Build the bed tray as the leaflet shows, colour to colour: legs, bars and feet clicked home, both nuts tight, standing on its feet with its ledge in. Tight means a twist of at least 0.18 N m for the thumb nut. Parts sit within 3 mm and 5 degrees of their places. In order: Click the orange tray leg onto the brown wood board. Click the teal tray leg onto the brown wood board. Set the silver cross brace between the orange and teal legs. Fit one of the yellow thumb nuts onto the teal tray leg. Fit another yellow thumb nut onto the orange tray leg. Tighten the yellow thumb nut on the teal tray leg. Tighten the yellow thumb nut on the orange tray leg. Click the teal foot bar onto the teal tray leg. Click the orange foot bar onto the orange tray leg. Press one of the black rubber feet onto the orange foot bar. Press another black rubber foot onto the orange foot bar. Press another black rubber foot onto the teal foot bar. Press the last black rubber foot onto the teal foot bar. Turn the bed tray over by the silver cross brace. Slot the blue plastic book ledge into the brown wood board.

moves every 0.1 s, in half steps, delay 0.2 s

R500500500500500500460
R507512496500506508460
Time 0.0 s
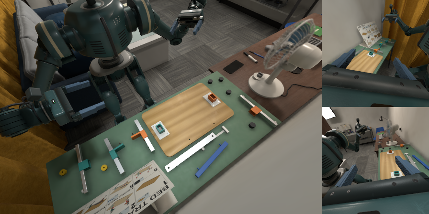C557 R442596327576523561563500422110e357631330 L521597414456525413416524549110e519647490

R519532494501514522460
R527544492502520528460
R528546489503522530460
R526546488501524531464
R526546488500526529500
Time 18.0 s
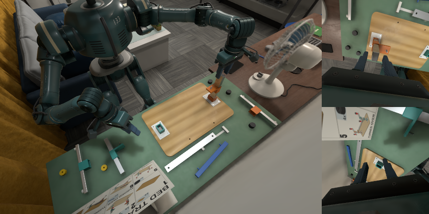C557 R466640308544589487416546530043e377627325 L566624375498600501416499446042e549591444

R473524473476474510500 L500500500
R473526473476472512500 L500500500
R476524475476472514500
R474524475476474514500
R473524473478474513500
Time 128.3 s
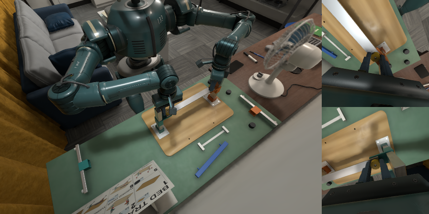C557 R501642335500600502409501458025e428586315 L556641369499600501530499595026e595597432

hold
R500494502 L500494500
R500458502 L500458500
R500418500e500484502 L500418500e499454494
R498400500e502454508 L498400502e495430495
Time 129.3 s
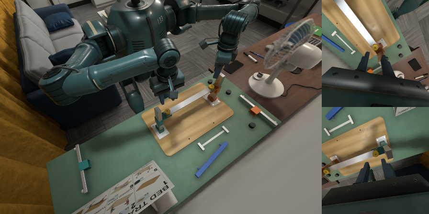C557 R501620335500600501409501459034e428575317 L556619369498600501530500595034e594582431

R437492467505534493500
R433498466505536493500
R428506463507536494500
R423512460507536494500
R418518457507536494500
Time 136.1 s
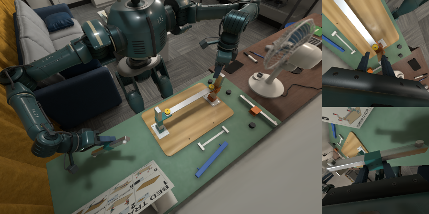C557 R445644305557575534425564484038e365595343 L556619369498600501530500595034e594582431

R533480517483474479500
R533482517483474479500
R535482517483474477500
R532480515483474477500
R533478517483474477500
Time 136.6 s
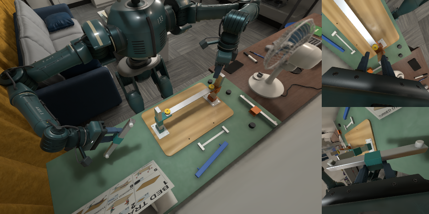C557 R454640310562570537444572459038e366595342 L556619369498600501530500595034e594582431

R533480517481476480500
R533482517481476480500
R533480517481476478500
R533480517482478475500e506496490
R533480517480478476500e508496490
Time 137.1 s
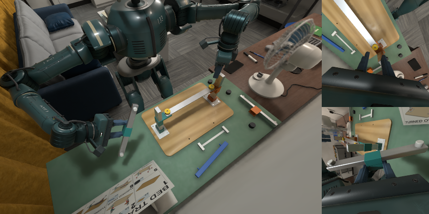C557 R463634314566563540472571435038e368596339 L556619369498600501530500595034e594582431

R532480515481478478500e510500490
R533480517481478478500e510502490
R533480517478480476500e510502491
R533480517478480474500e510500490 L500500500
R533482517480480476500
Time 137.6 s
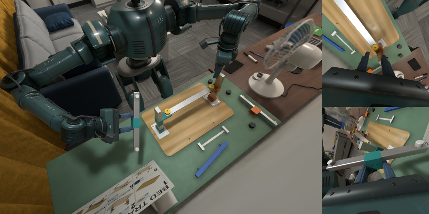C557 R472629319571556544502560420038e371596337 L556619369498600501530500595034e594582431

R533480517480480476500
R532480515478482476500
R532480515478482474500
R533480517478482474500
R533480517478484474500
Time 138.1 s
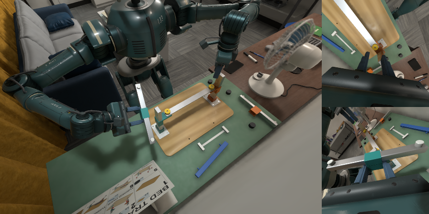C557 R481624323575548546529539413038e374596334 L556619369498600501530500595034e594582431

R533478517478484474500
R531482518478484476500
R530492516478486476500
R526502515481488478500
R516510507489494486500
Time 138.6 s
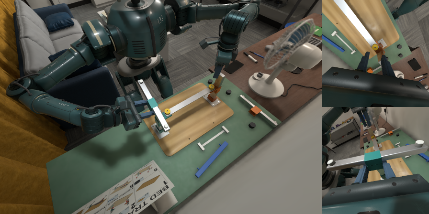C557 R490619328578540549549511413038e379598330 L556619369498600501530500595034e594582431

R504514501
hold
hold
R500500500
hold
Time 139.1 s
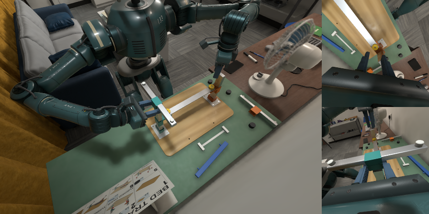C557 R492621329579537549553500415038e379600330 L556619369498600501530500595034e594582431

R500500500500498500500
hold
hold
R500510500
R502520498
R502520498
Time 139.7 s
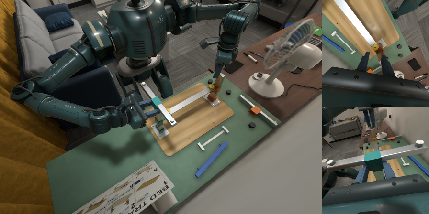C557 R492621329578537550553500415038e380600330 L556619369498600501530500595034e594582431

R500516500
R500514500
R500512500
R498510500500500502500
hold
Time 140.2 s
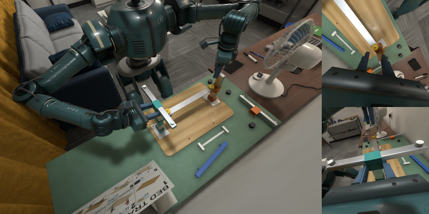C557 R493625329579537549553500415038e380601330 L556619369498600501530500595034e594582431

hold
R500500500
hold
hold
R500510500
R500520500
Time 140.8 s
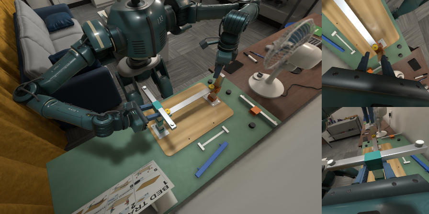C557 R493627329578538550553500415038e380602330 L556619369498600501530500595034e594582431

R500526500
R500524500
R500516500
R500516500
hold
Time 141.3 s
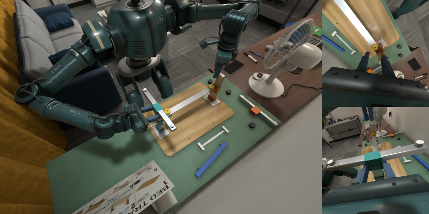C557 R493630329579537550553500415038e380603330 L556619369498600501530500595034e594582431

hold
R500506500
R500498500e502488498
R500496500e502488498
hold
hold
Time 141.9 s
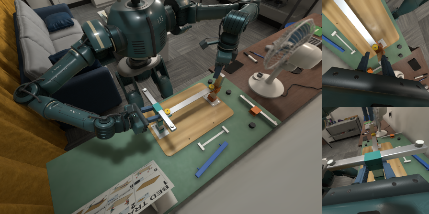C557 R493630329579537550553501415038e380602329 L556619369498600501530500595034e594582431

hold
R500498502500500500524 L506496499500484502528
R500500502 L512490497498468502500
L516490496498464502500
R493504495 L516492496498464502500
R469504480 L516494496499462504500
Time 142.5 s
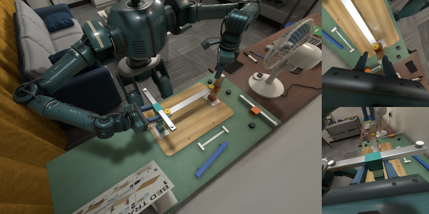C557 R493630329579537550553501415055e380602329 L558618368497600500515500599050e594582432

R445500465 L516494496499462504500
R440482462 L514494497499462504500
R450468468 L514496497500464502500
R471476482 L518498496501464504500
R490492494 L518500496501462504500
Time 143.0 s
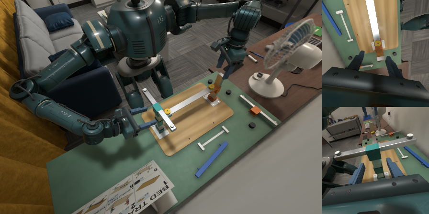C557 R482628322579537549553501415062e374600334 L562616367494600498479501598062e595581434

R500500500 L518502496501464504500
L518502496501464504500
L520502496501462504500
L520502496499462504500e503498512
L521504495499464504500e503498512
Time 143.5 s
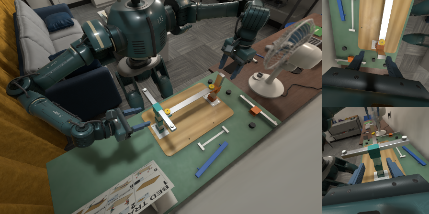C557 R479626321579537550553501415062e374599334 L567616366491600497447498585062e596582436

L521504495501464504500e502498508
L521506493503464505500
L521508493501464506500
L521510495501464504500
L524510497503462503500
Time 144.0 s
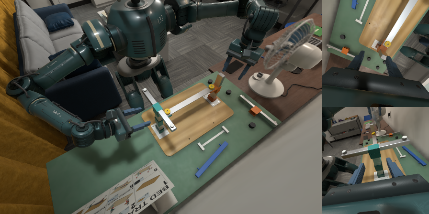C557 R479626321578537550553501415062e374599334 L573617365488599495421494561062e596582438

L523510495503462505500
L525510494501464506500
L525512494501464506500
L525512494503464505500
L525514492503464505500
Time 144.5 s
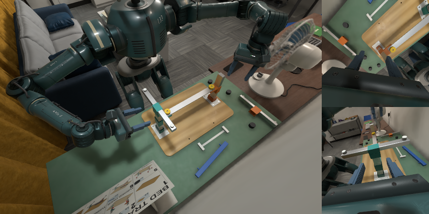C557 R479626321578537550553501415062e374599334 L579620364486599492405489529062e597584440

L525516492503464505500
L527516494503464505500
L527516494503464505500
L525516494504464507500
L525518494504464507500
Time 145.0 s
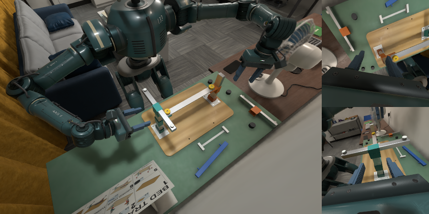C557 R479626321578537550553501415062e374599334 L586624362484598491402483495062e597585440

L527518494503464505500
L527518494503464505500
L525518494504464507500e500500500
L525520494506464507500
L525520494506464507500
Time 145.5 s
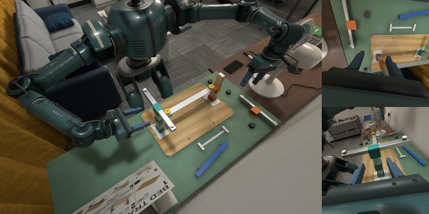C557 R479626321578537550553501415062e374599334 L594629360481598489411478461062e597587440

L525522494506464507500
L525522494506464507500
L523522493506464507500
L521520493506464507500
L521520495504464509500
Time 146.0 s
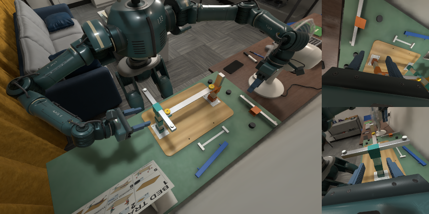C557 R479626321578537550553501415062e374599334 L601635359478597487431476432062e597589439

L523522495504466509500
L523524495506466507500
L520522496508464506500
L520522496508464508500
L519522494506464509500
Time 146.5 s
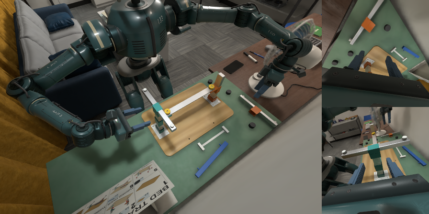C557 R479626321578537550553501415062e374599334 L607641357476596485460476411062e597592437

L519522494506466509500
L518522496508466508500
L518524496508464508500
L518524496508464508500
L518524496506466509500
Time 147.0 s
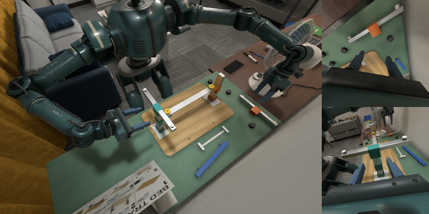C557 R479626321578537550553501415062e374599334 L612648356473595483494481402062e596594433

L516524496509466510500
L516524496509466510500
L515526495508464508500
L516528496508464508500
L514530497509466510500
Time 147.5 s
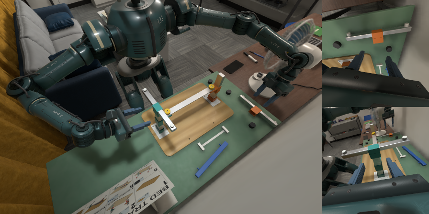C557 R479626321578537550553501415062e374599334 L616654355470594481528490405062e595597430

L513528495509468510500
L509520496506476507500
L506510499503486503500
hold
hold
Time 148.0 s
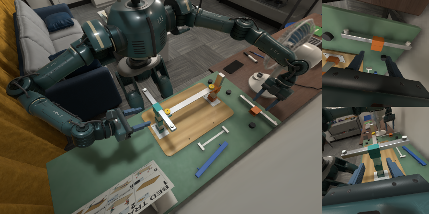C557 R479626321578537550553501415062e374599334 L619661354468593479554499416062e593601426

hold
L500500500
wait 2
L495526495
L492550492
L490554492
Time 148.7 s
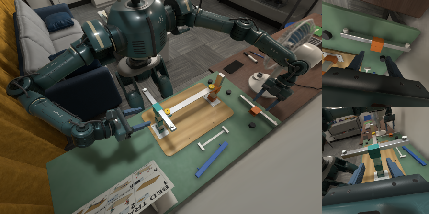C557 R479626321578537550553501415062e374599334 L619663354469593479555500416062e593602425

L492544492500502500500
L492536494
L493532495
L498518498
hold
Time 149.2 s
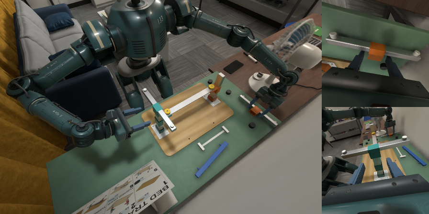C557 R479626321578537550553501415062e374599334 L617675352468593480554500416062e590607422

hold
L500500500500500500460
L500500500500500500460
L500500500500500500460
L500500500500500500460
L500500500500500500460
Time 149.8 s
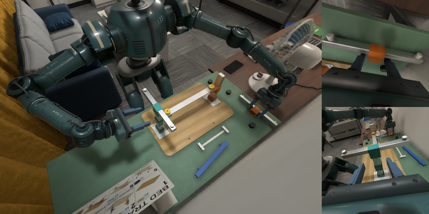C557 R479626321578537550553501415062e374599334 L617676352468593480554500416040e590608421

hold
hold
hold
L500468500
L498436500500502500500
L495426503494514499500
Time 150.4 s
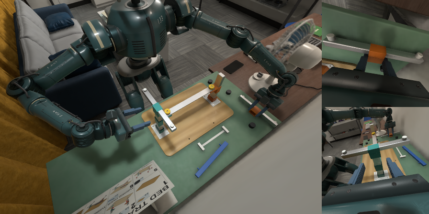C557 R479626321578537550553501415062e374599334 L617674352468593480554500416038e590607422

L487434507487524499500
L485448507484530500500
L485458505482532500500
L483466506484534500500
L483466508484534500500
